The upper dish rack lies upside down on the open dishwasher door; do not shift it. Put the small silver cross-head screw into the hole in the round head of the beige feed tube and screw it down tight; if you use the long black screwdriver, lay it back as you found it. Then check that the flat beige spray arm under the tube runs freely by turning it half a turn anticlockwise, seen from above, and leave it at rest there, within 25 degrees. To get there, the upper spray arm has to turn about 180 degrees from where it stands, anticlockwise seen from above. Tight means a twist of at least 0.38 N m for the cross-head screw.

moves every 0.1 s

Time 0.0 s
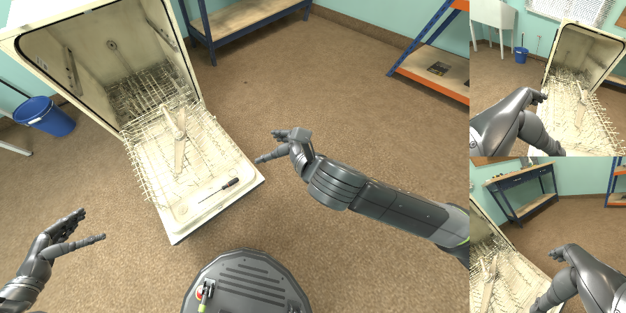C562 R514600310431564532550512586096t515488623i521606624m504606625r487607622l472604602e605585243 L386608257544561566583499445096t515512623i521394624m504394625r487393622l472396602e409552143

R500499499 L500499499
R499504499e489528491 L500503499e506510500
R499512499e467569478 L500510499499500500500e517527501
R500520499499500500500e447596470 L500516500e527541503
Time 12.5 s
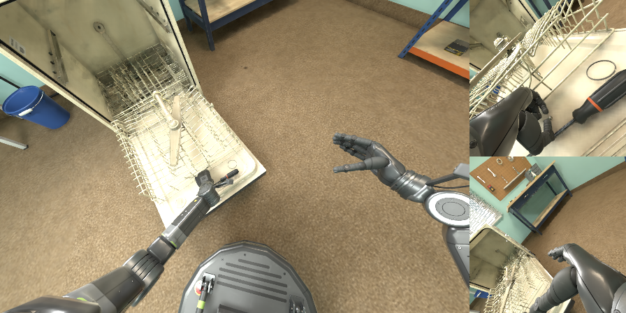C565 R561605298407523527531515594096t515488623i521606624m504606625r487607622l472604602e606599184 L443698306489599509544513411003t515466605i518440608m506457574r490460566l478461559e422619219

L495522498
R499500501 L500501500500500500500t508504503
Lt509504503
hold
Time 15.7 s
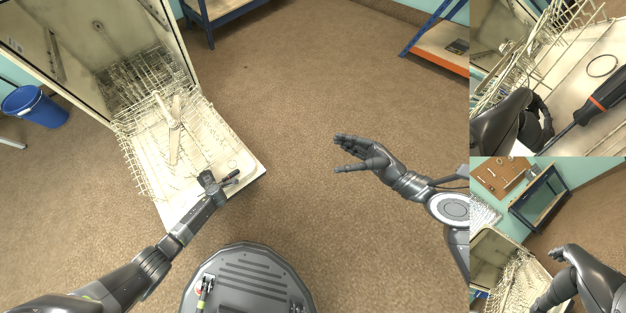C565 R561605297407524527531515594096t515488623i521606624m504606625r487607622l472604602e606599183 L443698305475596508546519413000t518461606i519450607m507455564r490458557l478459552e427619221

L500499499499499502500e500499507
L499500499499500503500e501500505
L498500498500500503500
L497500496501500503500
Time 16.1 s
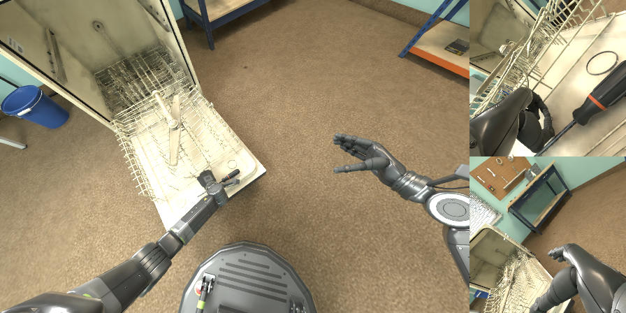C565 R561605297407524527531515594096t515488623i521606624m504606625r487607622l472604602e606599183 L443698305471595507545520413000t518461606i519450607m507455564r490458557l478459552e427619223

L497499494502499503500
L499495494503499503500
L502489494504500503500
L504482494504500503500
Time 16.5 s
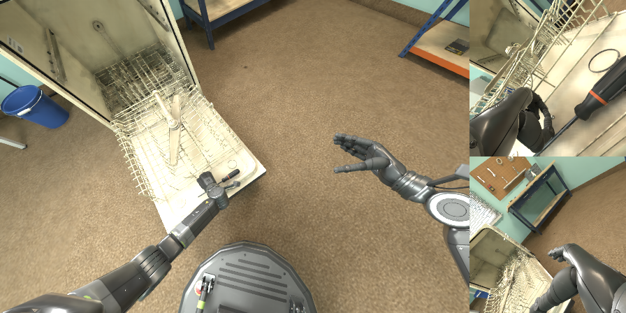C565 R561605297407524527531515594096t515488623i521606624m504606625r487607622l472604602e606599183 L442696303467594510545525414000t518461606i519450607m507455564r490458557l478459552e427619220

L504475494503500503500
L505468493502500502500
L504469493502500501500e498500485
L502481495
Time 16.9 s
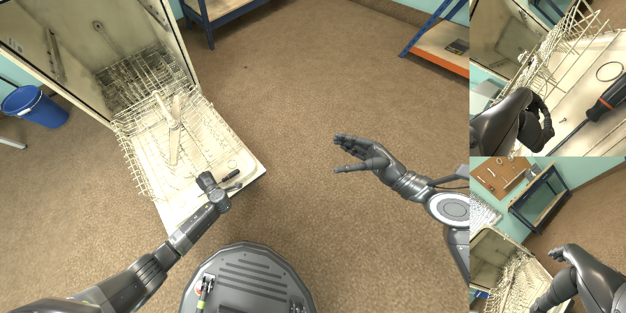C565 R561605297407524527531515594096t515488623i521606624m504606625r487607622l472604602e606599183 L444684300464592513544529415000t518461606i519450607m507455564r490458557l478459552e425619215

hold
R499499500
hold
hold
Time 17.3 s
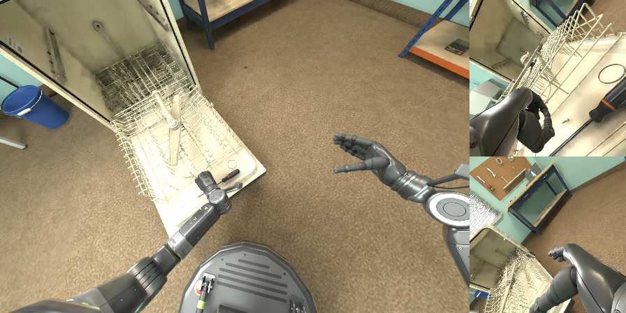C565 R561605297407524527531515594096t515488623i521606624m504606625r487607622l472604602e606599183 L444683300464592514544530415000t518461606i519450607m507455564r490458557l478459552e425619214

L497507501498500497500t500498499i500500499m500500502r500500501l500500501
L493517503496501493500t500502500i499495500r500500502l501502503
L492521505495501490500t500505501i499490501m500500506r500502506l501503504
L493519506495501489500t500505501i499491501m500501504r500501504l500501505
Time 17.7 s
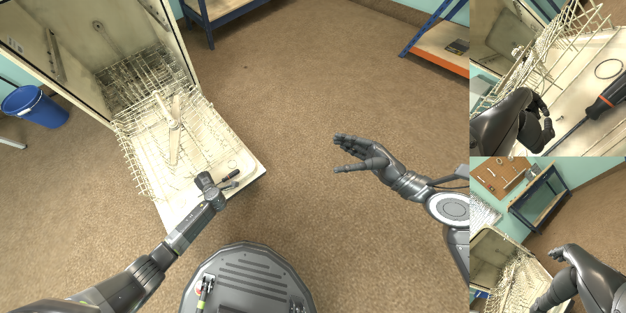C565 R561605297407524527531515594096t515488623i521606624m504606625r487607622l472604602e606599183 L443690301473596509546521414000t518464606i519443608m507456568r490459561l479461556e424619215

L495516505496501489500m500500503l500500504
L496514504497501491500m500500502r500500502
L497511504497501492500m500500502r500500502
L498509505497501494500m500500502r500500502
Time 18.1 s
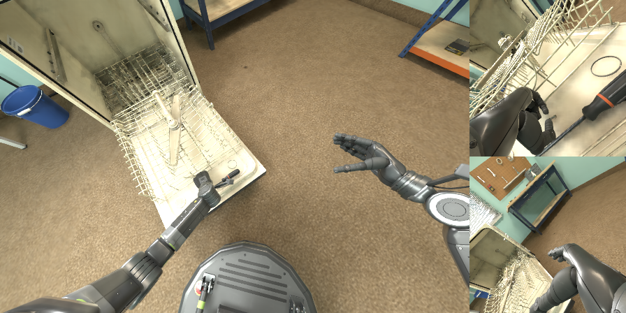C565 R561605297407524527531515594096t515488623i521606624m504606625r487607622l472604602e606599183 L442696303486599504547511412003t517466607i518440608m507456571r490459564l479461559e421618217

L498508504498501495500m500500502r500500502
L498507502
L498504500500500498500i499499500m500500502
L500501500
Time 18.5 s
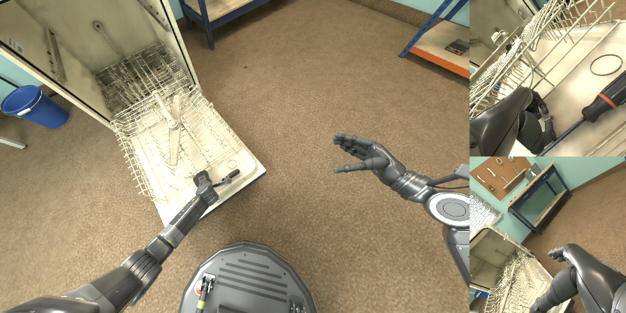C565 R561605297407524527531515594096t515488623i521606624m504606625r487607622l472604602e606599183 L441698304489599503546508412004t517466607i518439608m507456573r490459566l479461559e421618218

hold
hold
L500502500500499500500
L500504500
L500505500501498499500
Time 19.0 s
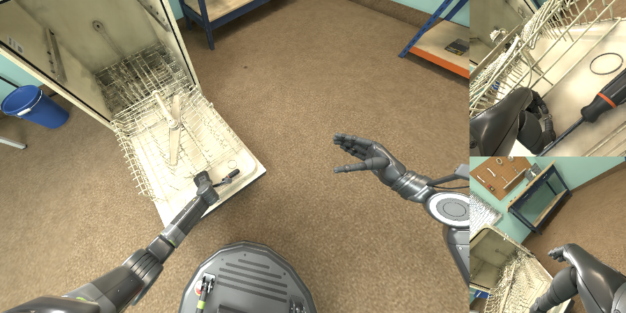C565 R561605297407524527531515594096t515488623i521606624m504606625r487607622l472604602e606599183 L441700304489599503547508412004t517466607i518439608m507456574r490459566l479461559e422618219

L499504500501498499500
hold
Lt501501501
hold
Li500501500
hold
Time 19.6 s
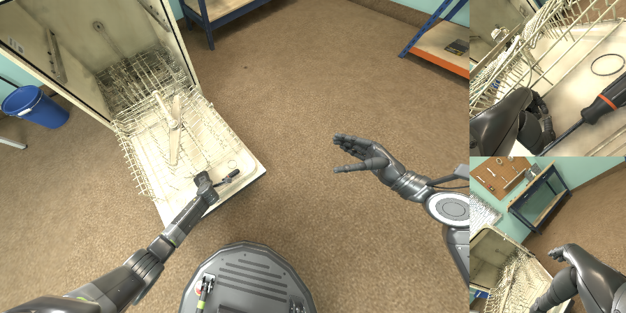C565 R561605297407524527531515594096t515488623i521606624m504606625r487607622l472604602e606599183 L441700304490599504549508413004t517466605i518439608m507456574r490459566l479461559e422619219

Lt501496501i501505500
hold
Lt500497501i500505500
Lt500499501i500504501
